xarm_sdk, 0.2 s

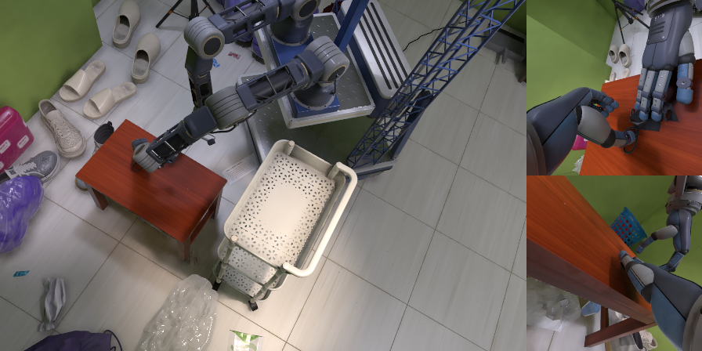R 684 130 319, 25 13 -96, 89 35 28, 25, tips 46 87 62, 22 119 82, 4 130 84, -15 121 83. L 790 143 394, 9 0 -100, -8 100 0, 48, tips 13 -10 104, 18 -70 105, 4 -73 105, -10 -70 102. Camera 794 878 1842, -25 -35 -90, -95 28 16
right.set_servo_cartesian([684.5, 129.8, 318.6, 163.5, -1.8, 111.8])
right.set_gripper_position(263)
right.move_thumb(46.2, 87.1, 62.3)
right.move_index(22.5, 119.4, 81.6)
right.move_middle(3.7, 129.9, 84.1)
right.move_ring(-14.8, 121.3, 82.8)
left.set_servo_cartesian([789.9, 142.6, 393.9, -179.8, 5.1, -175.4])
left.set_gripper_position(508)
left.move_thumb(12.9, -10.4, 104.5)
left.move_index(17.5, -69.8, 105.2)
left.move_middle(3.8, -72.5, 104.8)
left.move_ring(-10.1, -70.3, 102.0)

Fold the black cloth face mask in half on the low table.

right.set_servo_cartesian([680.5, 128.5, 311.4, 166.1, -2.0, 111.9])
right.set_gripper_position(107)
right.move_thumb(46.3, 87.0, 62.3)
right.move_index(22.5, 119.3, 82.9)
right.move_middle(3.7, 110.9, 101.1)
right.move_ring(-13.9, 121.4, 82.7)
left.set_servo_cartesian([790.2, 142.7, 394.4, -179.8, 5.1, -175.4])
left.set_gripper_position(504)
left.move_thumb(12.9, -9.0, 104.5)
left.move_index(17.6, -69.3, 105.2)
left.move_middle(3.8, -69.8, 104.8)
left.move_ring(-10.2, -71.0, 101.9)
